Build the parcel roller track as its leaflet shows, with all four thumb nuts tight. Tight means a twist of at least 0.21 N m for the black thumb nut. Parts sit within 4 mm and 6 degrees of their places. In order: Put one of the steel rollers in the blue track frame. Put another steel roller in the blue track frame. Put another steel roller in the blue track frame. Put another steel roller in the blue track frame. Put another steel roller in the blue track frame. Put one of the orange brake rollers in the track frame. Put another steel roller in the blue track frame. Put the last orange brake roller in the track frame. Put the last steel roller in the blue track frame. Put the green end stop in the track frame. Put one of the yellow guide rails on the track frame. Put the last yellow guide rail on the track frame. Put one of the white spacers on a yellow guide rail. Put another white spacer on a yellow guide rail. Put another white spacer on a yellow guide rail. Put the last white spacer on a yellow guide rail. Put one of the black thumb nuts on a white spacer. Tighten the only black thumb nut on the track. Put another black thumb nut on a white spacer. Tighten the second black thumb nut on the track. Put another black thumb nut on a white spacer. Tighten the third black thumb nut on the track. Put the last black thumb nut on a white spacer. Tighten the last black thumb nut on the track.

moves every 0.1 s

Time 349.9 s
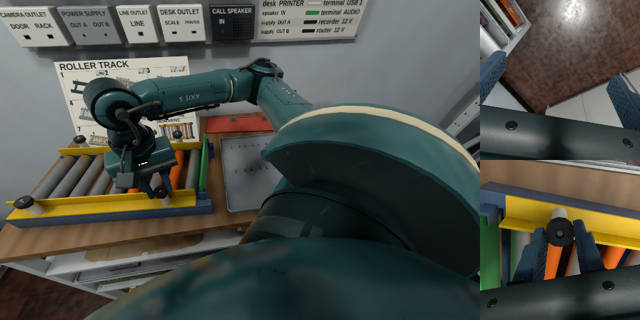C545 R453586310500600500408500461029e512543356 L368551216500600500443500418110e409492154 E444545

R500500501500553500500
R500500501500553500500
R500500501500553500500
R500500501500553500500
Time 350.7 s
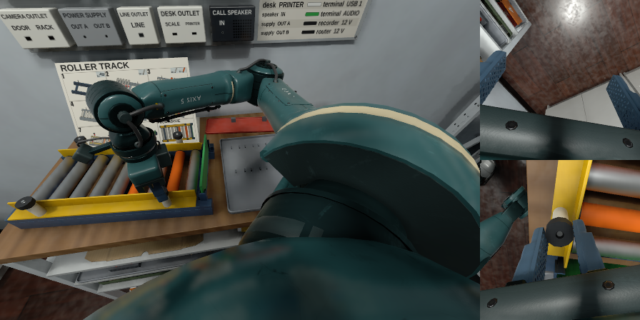C545 R453587311500600500464500593029e512543356 L368552216500600500443500418110e409492154 E444545

R499500501500553500500
R499500501500554500500
R499500501500554500500e501496501
R499500501500553500500
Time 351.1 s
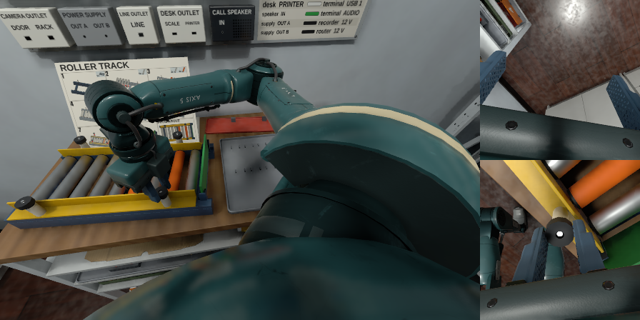C545 R453587311500600500543500590029e512542356 L368551216500600500443500418110e409492154 E444545

R499500501500553500500
R499500501500552500500
R499500501500553500500
R499500501500554500500
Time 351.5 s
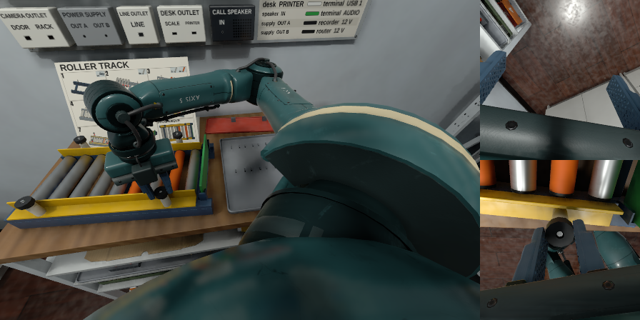C545 R453587310500600500595500532029e512542356 L368551216500600500443500418110e409492154 E444545

R499500501500553500500
R499500501500553500500e500496500
R499500501500549500500
R499500501500531500500
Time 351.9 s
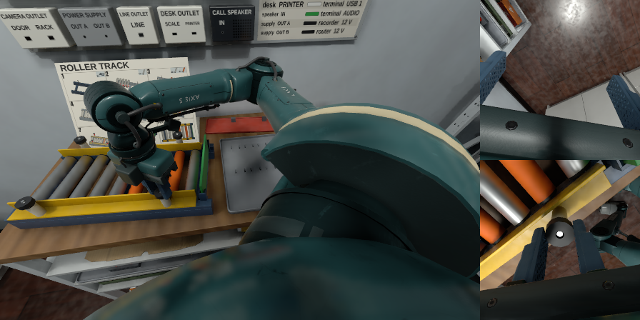C545 R453587310500600500594500465029e511542356 L368551216500600500443500418110e409492154 E444545

hold
hold
hold
R500501501500497500515
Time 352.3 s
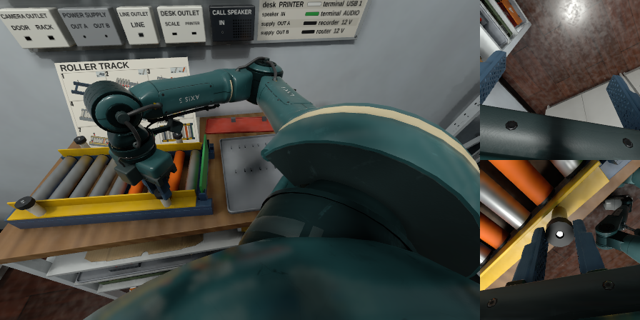C545 R453587310500600500590499457029e511542356 L368552216500600500443500418110e409492154 E444545

R500501501500491500508
R500502501500473500500
R500501500500456500500
R500501500500449500500
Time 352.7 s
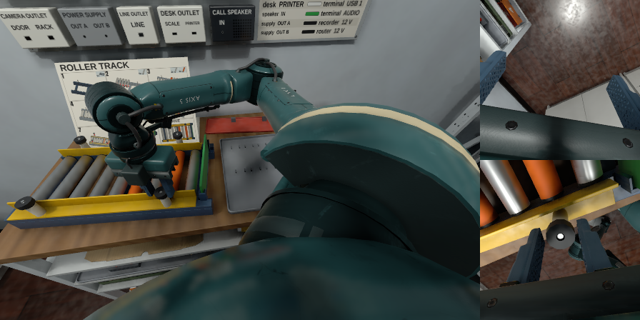C545 R453587311500600500600500503037e512543356 L368552216500600500443500418110e409492154 E444545

R500501500500448500500
R500501500500448501500
R500501500500447501500e501498500
R500501500500448500500
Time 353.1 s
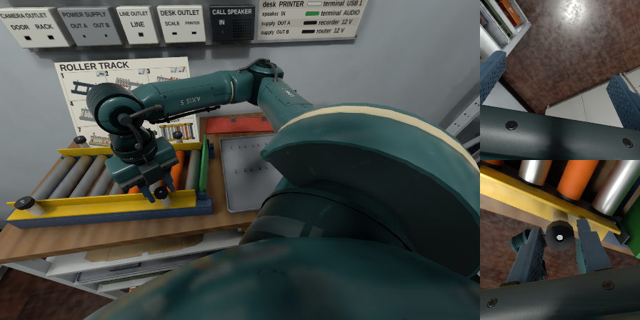C545 R453588311500600500568500574037e512543356 L368551216500600500443500418110e409492154 E444545

R500501500500448500500
R500501500500447500500
R500500500500447500500
R500500500500447500500
